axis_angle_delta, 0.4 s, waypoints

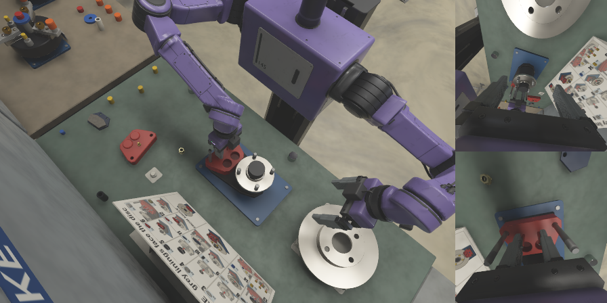R 380 30 88, 0 2 -100, -100 -2 0, 38. L 355 354 254, 9 -46 -88, 98 18 0, 94. Base. Camera 676 293 888, -34 -28 -90, -71 70 5

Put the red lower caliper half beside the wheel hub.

right position: 0.0 0.0 0.0; rotation: -0.74 0.67 -0.03 0.4; gripper: 5.0
left position: 0.0 0.1 0.0
base: 0.0 0.0 0.0
